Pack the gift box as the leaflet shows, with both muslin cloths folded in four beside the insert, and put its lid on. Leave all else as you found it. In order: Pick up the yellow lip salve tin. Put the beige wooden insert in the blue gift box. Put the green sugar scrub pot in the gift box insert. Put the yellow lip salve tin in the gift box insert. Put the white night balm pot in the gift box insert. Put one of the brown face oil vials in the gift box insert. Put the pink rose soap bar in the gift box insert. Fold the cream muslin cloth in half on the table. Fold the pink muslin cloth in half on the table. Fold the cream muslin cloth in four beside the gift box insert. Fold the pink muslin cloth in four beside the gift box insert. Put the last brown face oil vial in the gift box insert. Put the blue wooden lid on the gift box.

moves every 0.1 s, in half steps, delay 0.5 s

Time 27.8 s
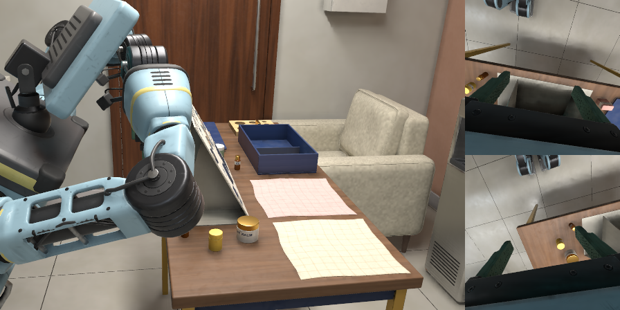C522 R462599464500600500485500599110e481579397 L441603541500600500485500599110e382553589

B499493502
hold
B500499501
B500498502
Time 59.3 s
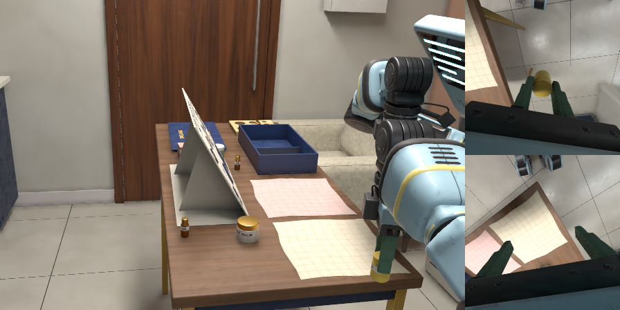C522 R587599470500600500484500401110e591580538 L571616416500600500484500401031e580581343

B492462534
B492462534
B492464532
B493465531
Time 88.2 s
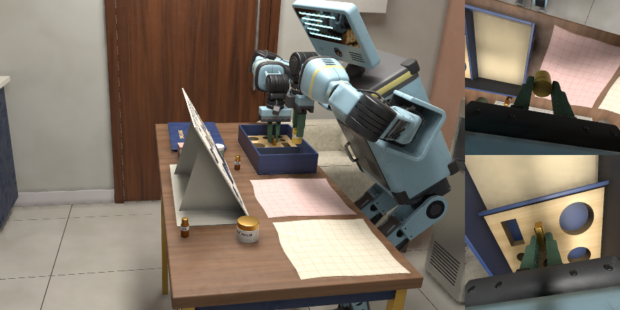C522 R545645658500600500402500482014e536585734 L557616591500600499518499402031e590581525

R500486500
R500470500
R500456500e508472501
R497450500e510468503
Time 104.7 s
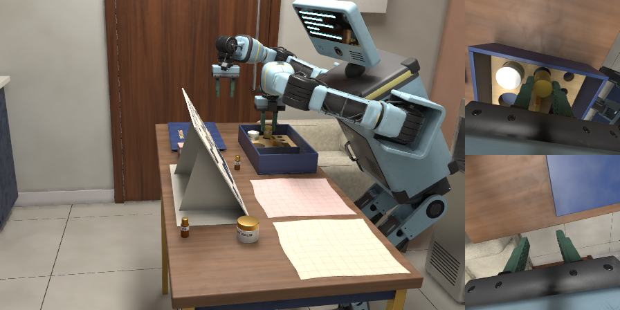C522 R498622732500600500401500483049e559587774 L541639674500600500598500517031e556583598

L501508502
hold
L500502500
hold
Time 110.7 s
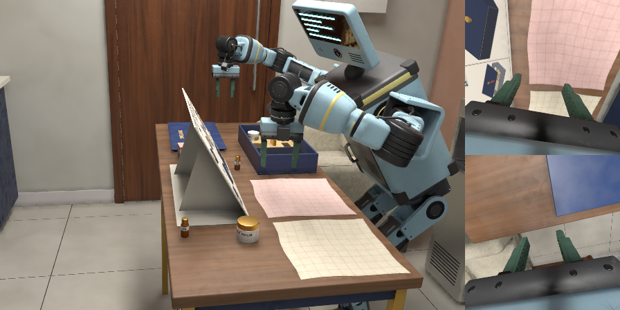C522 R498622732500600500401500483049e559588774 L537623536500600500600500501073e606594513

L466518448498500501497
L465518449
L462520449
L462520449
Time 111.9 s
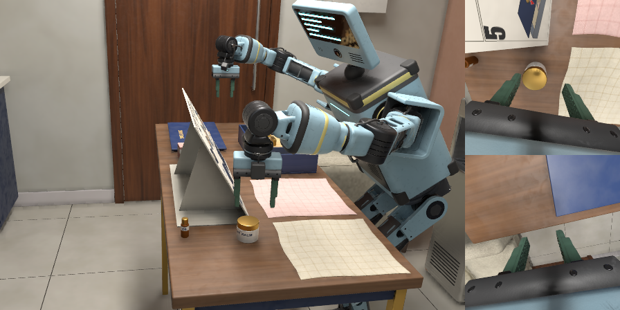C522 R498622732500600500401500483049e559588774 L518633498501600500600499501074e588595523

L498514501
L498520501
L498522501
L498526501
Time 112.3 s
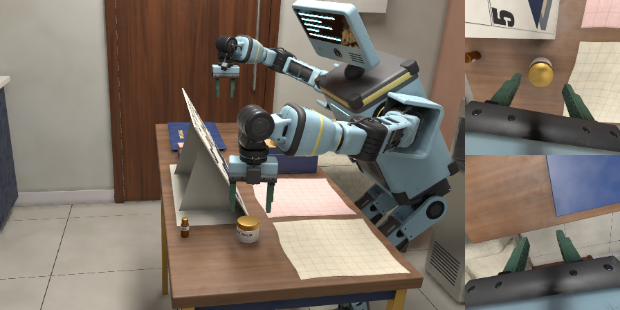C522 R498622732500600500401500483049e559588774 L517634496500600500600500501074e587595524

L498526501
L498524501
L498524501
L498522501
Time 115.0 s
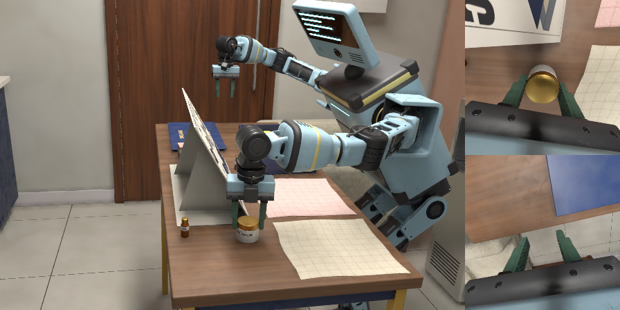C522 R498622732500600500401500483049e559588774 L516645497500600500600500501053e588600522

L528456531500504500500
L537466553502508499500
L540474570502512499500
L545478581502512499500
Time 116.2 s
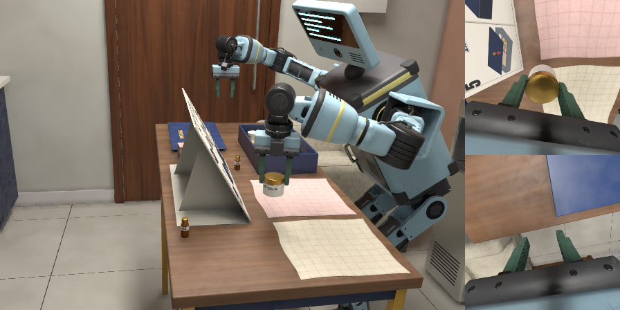C522 R498622732500600500401500483049e559588774 L535625524500600499599500486053e607595513

L492500603502518499500
L491498602502516499500e454476529
L492500600500516500500e455468533
L493500602501518502500e449478538
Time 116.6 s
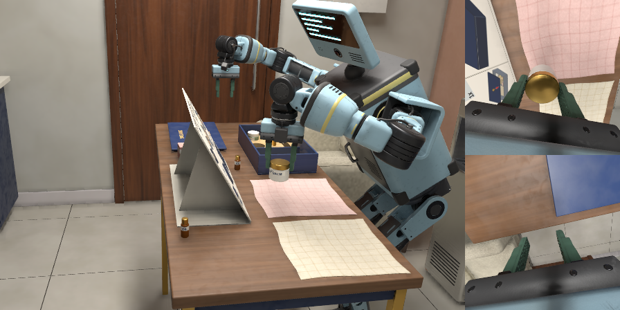C522 R498622732500600500401500483049e559588774 L538623544500600499597500475053e603593515

L493500602501518502500e445486543
L491498602501516502500e443486550
L493502602502516499500e442490556
L492496600502518499500e444486559
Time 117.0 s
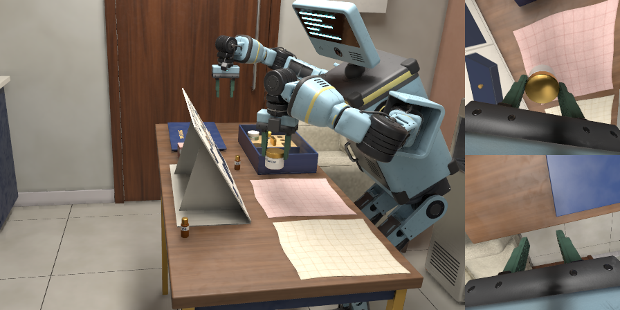C522 R498622732500600500401500483049e559588774 L536624566501600499593499463053e592589521

L492500600500518500500e444488566
L491500599501516502500e448490568
L491502599500516500500e452492573
L492498600500518500500e454490579
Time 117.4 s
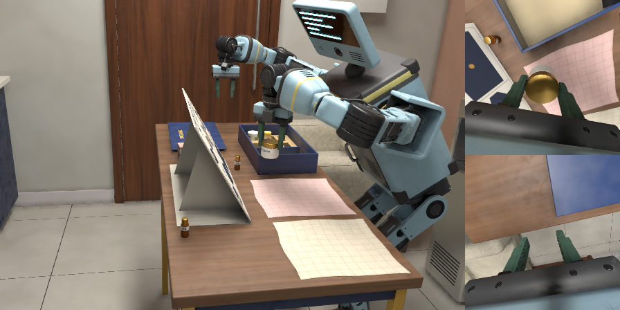C522 R498622732500600500401500483049e559588774 L535624591500600500587500450053e580586532

L493500602500518500500e458494581
L492496603501516502500e463492585
L492502600501516502500e469494585
L494502596501518502500
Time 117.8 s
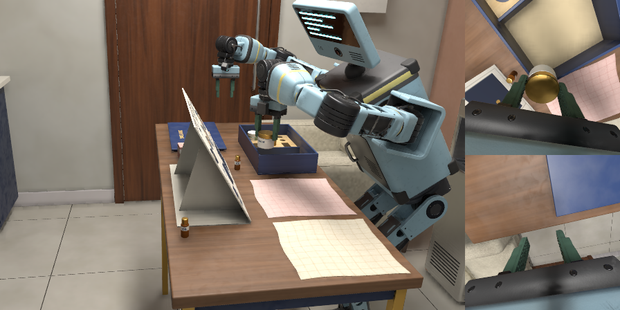C522 R498622732500600500401500483049e559588774 L533624610500600500581500441053e569584547

L494506586500516500500
L495516561500510500500
L498524534500506500500
L498528514
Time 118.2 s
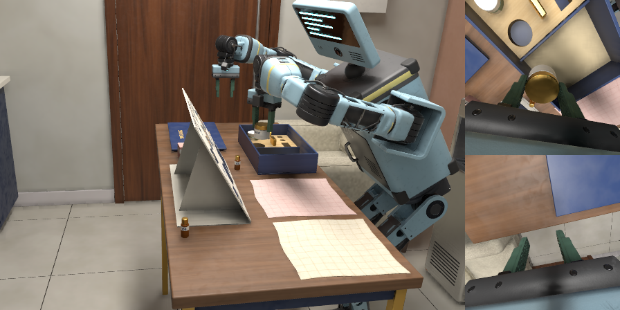C522 R498622732500600500401500483049e559588774 L531624635500600500571499430053e560582565

L499532506
L501536502
L500536500
L500532500
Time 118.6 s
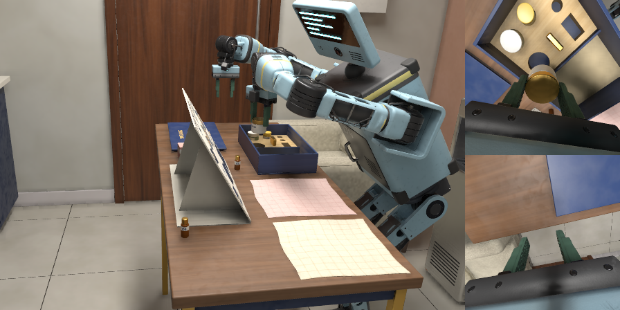C522 R498622733500600500401500483049e559588774 L530627649500600499565499424053e557584578

L502526499
L500514497
hold
hold
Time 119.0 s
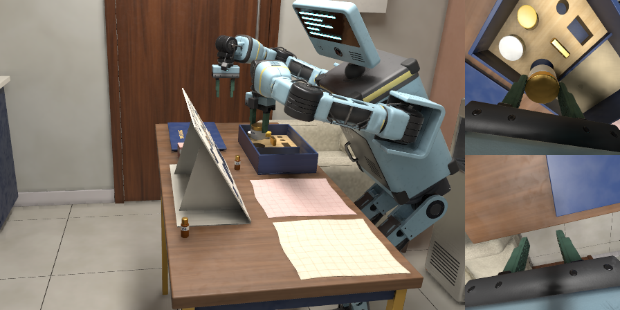C522 R498622732500600500401500483049e559588774 L530635650500600499564499424053e556588578

hold
L502500503
L504500505
hold
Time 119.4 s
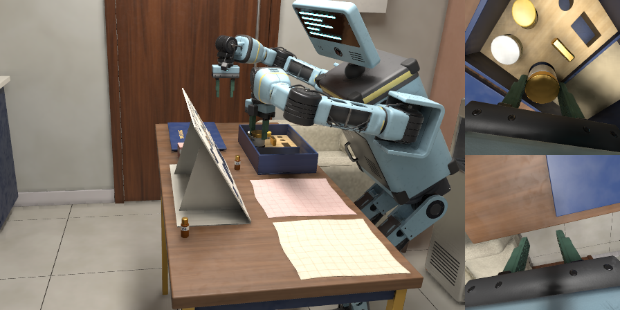C522 R498622732500600500401500483049e559588774 L530638650500600499564499424053e556590578

hold
hold
L500502500
L498504501
L498506501
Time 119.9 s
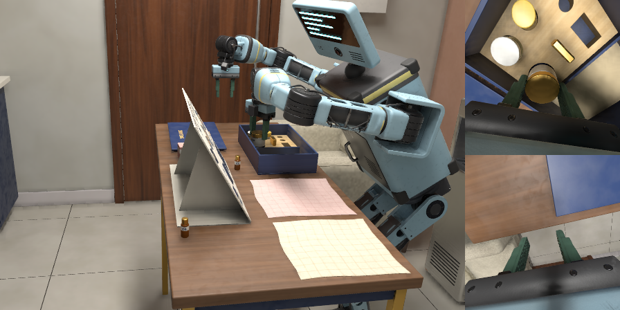C522 R498622732500600500401500483049e559588774 L531639650500600499564499423053e556590578

L500506500
L500506500
L500504500
L500502500
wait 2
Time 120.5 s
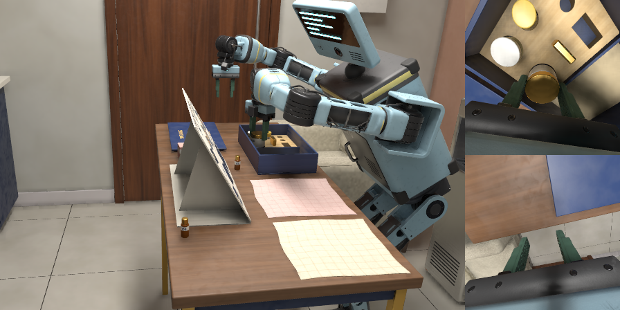C522 R498622732500600500401500483049e559588774 L531640651500600499564499423053e556590578

L500506500
L500512500
L500516500
L500516500
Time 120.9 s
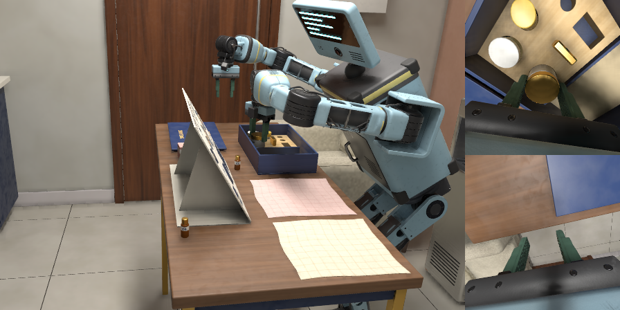C522 R498622732500600500401500483049e559588774 L531641651500600499564499423053e556591578

L500514500
L500510500
hold
L500506500500500500500
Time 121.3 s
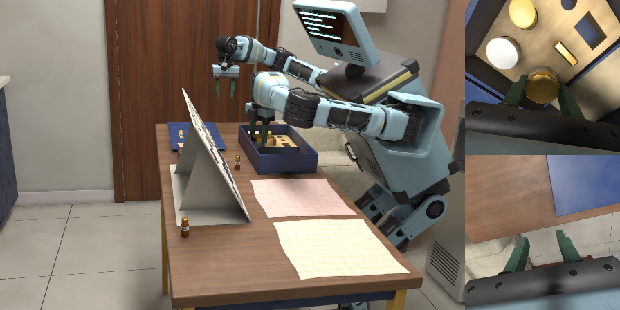C522 R498622732500600500401500483049e559588774 L531643651500600499564499424053e555592578

hold
hold
L500504500500500500514
L502502499500500500507
L502500499
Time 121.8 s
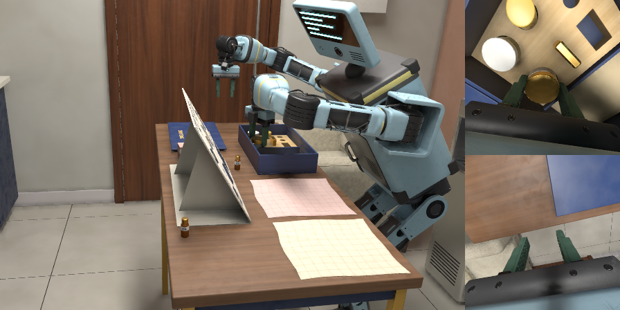C522 R498622732500600500401500483049e559588774 L531645651500600500564500424053e555593578

hold
hold
hold
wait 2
L498490501
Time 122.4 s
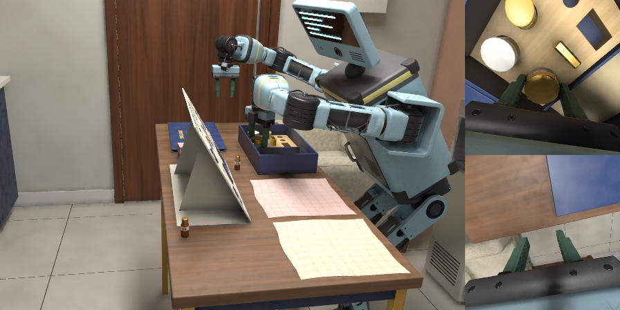C522 R498622732500600500401500483049e559588774 L531645650500600500564500424060e555593577

L498480501
L498470501
L500462500
L499454498
L498450494500500500503
L494454482500502500500
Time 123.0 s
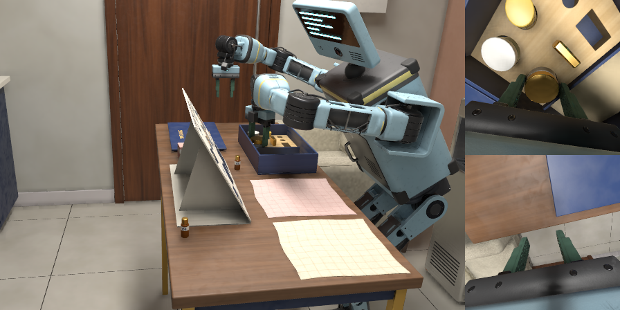C522 R498622732500600500401500483049e559588774 L530643650500600500564500424060e555592578

L489462471500506500493
L481478454500514500500e509488468
L472490439500522500496e511494457
L469498431500524500500
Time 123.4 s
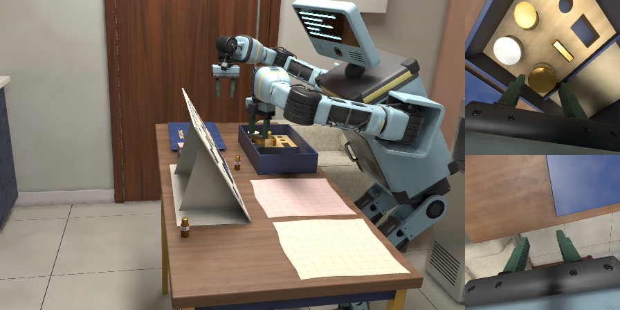C522 R498622732500600500401500483049e559588774 L530633650500600500564500424062e556587578

L468500429500524500496
L469504431500524500500
L469502431500524500497
L469502428499524498500
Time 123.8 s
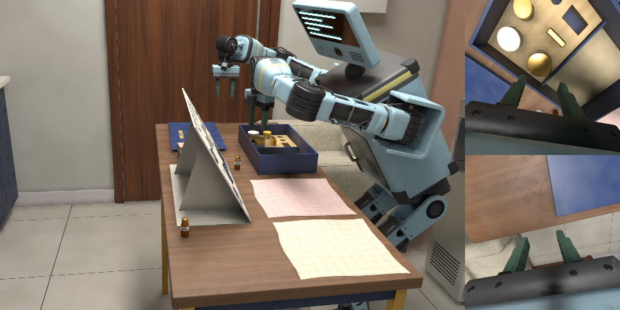C522 R498622732500600500401500483049e559588774 L526628641500600500556500417052e558585571

L469502428499524498497
L470506435500522500500
L475512443498520501500
L482520459498516501500
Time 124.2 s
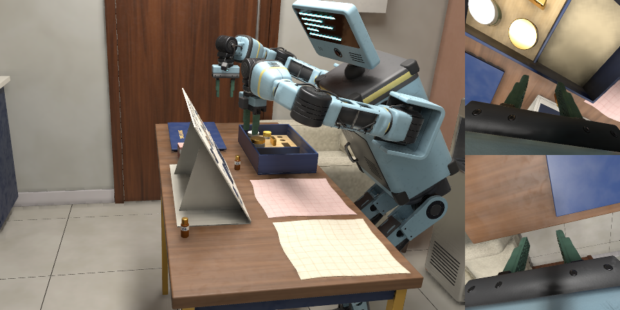C522 R498622732500600500401500483049e559588774 L520628627500600500542500409045e561587561

L487526472500510500500
L491528482500506500500
L494526489500506500500
L496516495
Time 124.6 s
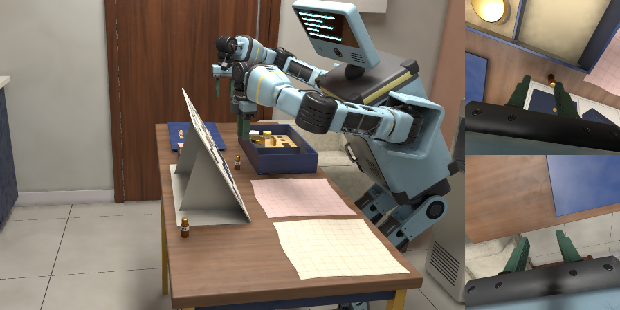C522 R498622732500600500401500483049e559588774 L513629611500600500524500403042e563589554

hold
hold
hold
L500508500
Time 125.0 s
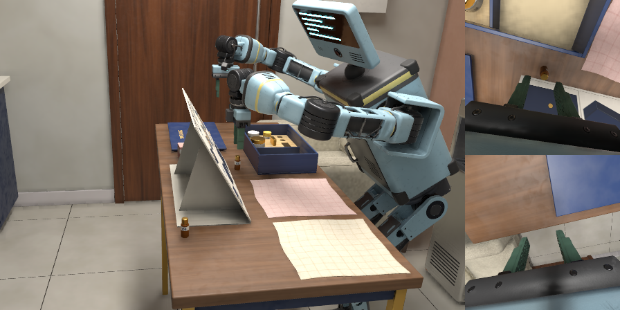C522 R498622732500600500401500483049e559588774 L511634607500600500519500402042e564593552

L500518500
L502526499
L502530499
L502530499
L502530499
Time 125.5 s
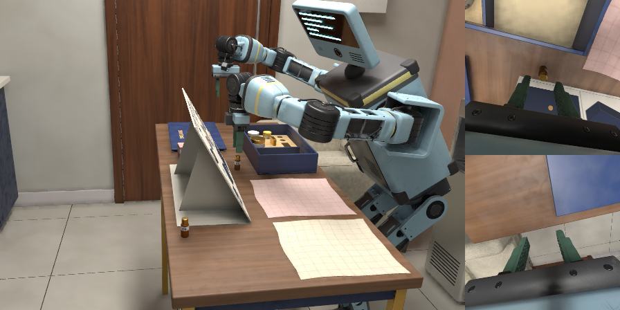C522 R498622732500600500401500483049e559588774 L511636606500600500518500402042e564593552

L502528499
L500524500
hold
L500504500
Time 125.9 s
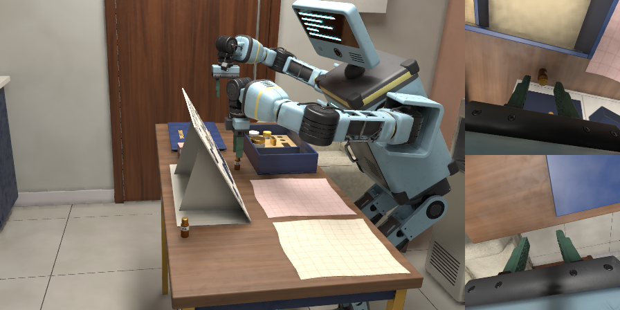C522 R498622732500600500401500483049e559588774 L511642606500600500518500402042e564596551

hold
hold
L500500500500500500494
hold
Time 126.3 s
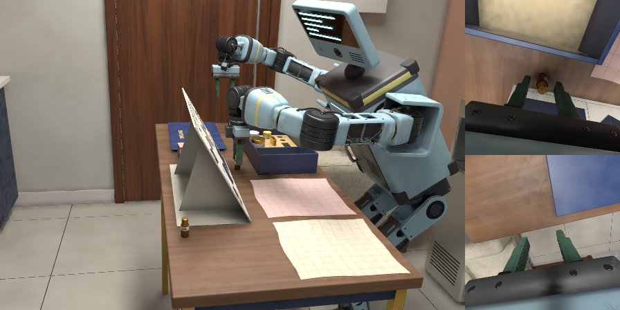C522 R498622732500600500401500483049e559588774 L511647606500600500518500402042e564599550

L500500500500500500494
hold
L500500500500500500494
hold
L500500500500500500494
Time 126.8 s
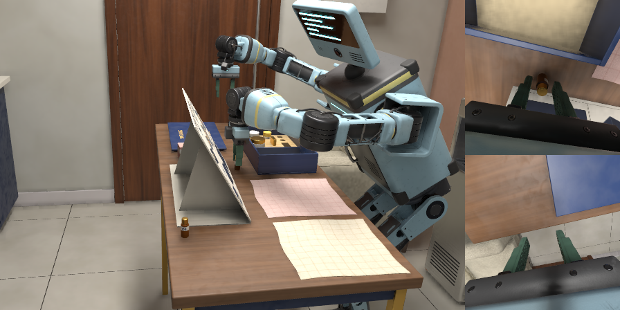C522 R498622732500600500401500483049e559588774 L511647606500600500518500402036e564599550

hold
L500500500500500500494
hold
L500500500500500500494
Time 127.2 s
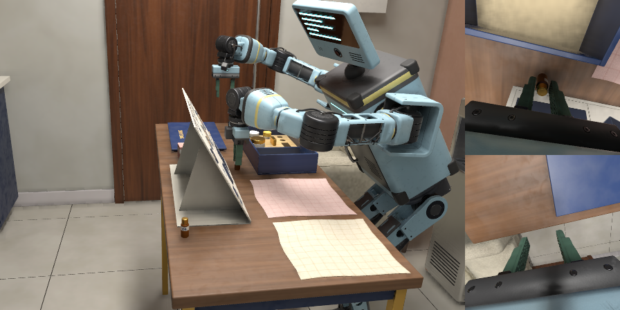C522 R498622732500600500401500483049e559588774 L511647606500600500518500402024e564599550

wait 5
L500494500
L500488500
L501476502
L501466502e503476500
L501456502
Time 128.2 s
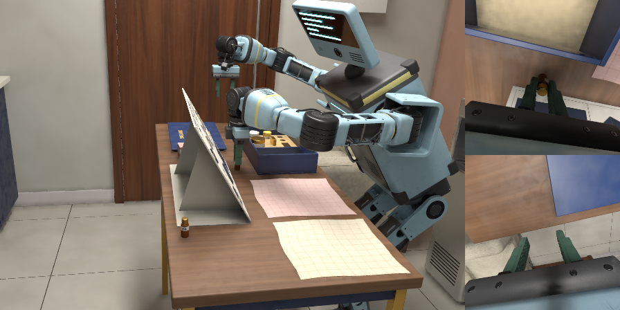C522 R498622732500600500401500483049e559588774 L511647606500600500518500402019e564599550

L501450502
L501446502
L501448502
L505454506
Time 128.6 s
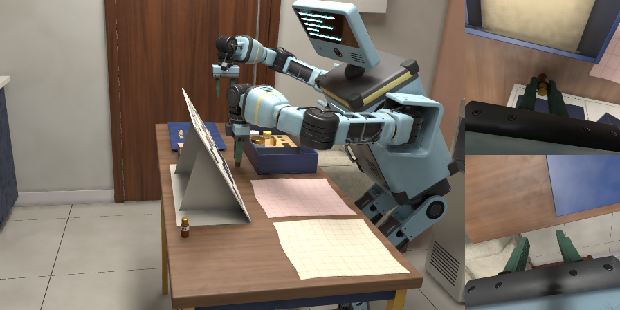C522 R498622732500600500401500483049e559588774 L511642606500600500518500402019e564596550

L511462514
L519470528
L529480543
L539490556
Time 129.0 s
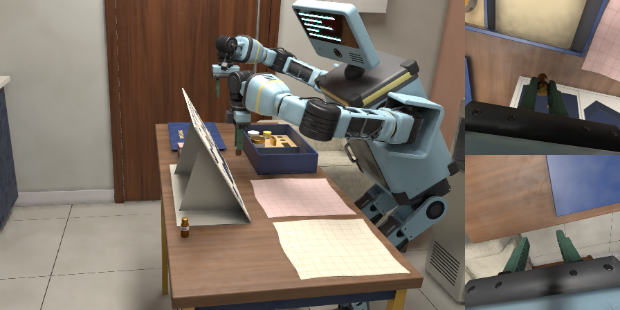C522 R498622732500600500401500483049e559588774 L512630607500600500518500402019e564590552

L544498562
L545502564
L543502565
L543502565
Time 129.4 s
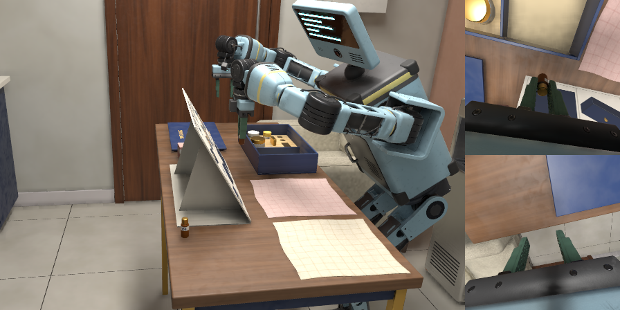C522 R498622732500600500401500483049e559588774 L517624614500600500518500402019e564587555

L545500564
L546500563e490486537
L545500564
L546502565
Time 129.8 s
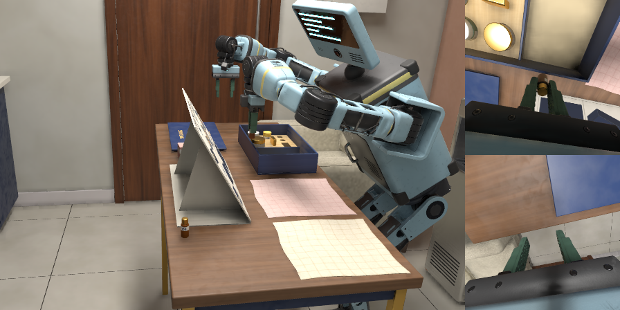C522 R498622732500600500401500483049e559588774 L525624626500600500518500402019e561586560

L547502567
L546500565
L545500564
L545500564
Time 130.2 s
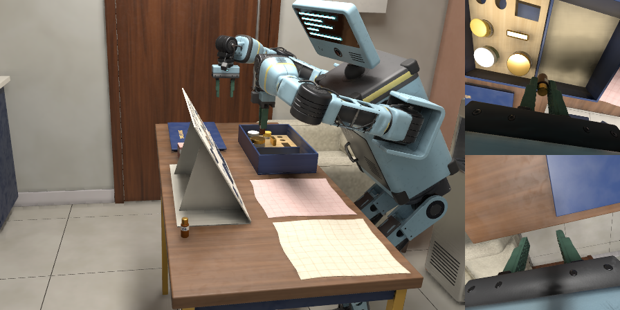C522 R498622732500600500401500483049e559587774 L536625642500600500518500402019e559583568

L544502562
L540508557
L534512549
L521518532
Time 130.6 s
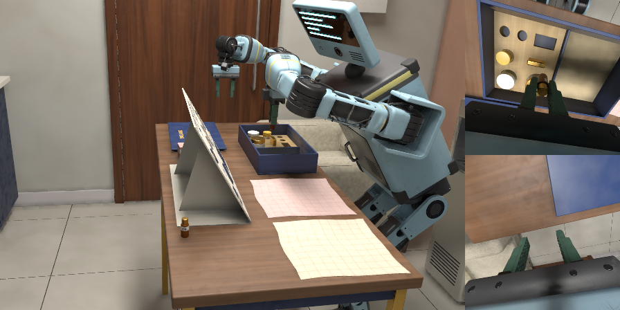C522 R498622732500600500401500483049e559588774 L545625654500600499518499402019e557582579

L512524516
L504530505
L500534500e498510497
L500534500
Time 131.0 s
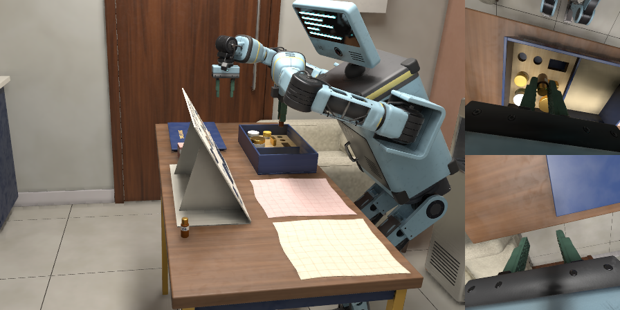C522 R498622732500600500401500483049e559588774 L554626667500600499518499402019e557581590

L500532500
L500530500
L500526497
L500514497
